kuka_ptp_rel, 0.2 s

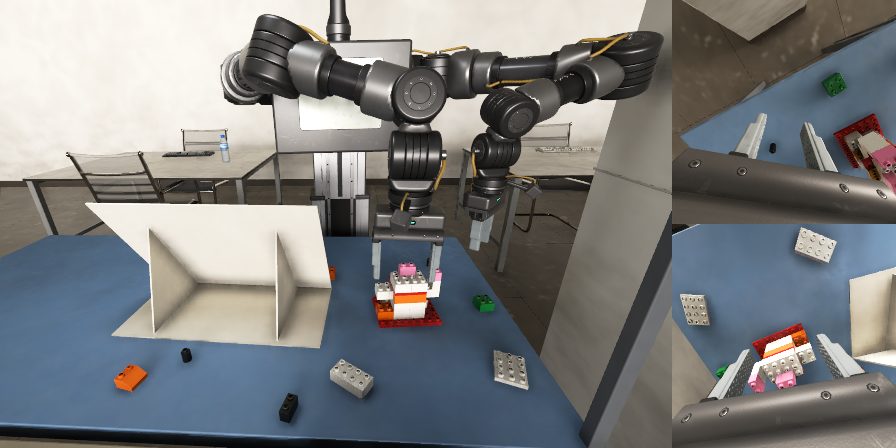R joints 95 -19 -113 62 -71 17 1, 516 97 140, -1 -1 -100, -14 -99 1, 84. L joints 94 51 -117 139 -72 -16 40, 341 314 112, 0 0 -100, 71 -70 0, 46. Torso joints 784. Base. Camera 996 -26 436, -92 1 -38, 2 100 -2

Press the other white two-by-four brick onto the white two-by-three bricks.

R: PTP_REL {A1 -1.35, A2 1.12, A3 -1.30, A4 -5.22, A5 -0.12, A6 1.12, A7 0.63}
L: PTP_REL {A1 0.02, A2 -0.17, A3 0.01, A4 -0.03, A5 -0.04, A6 0.05, A7 0.15}
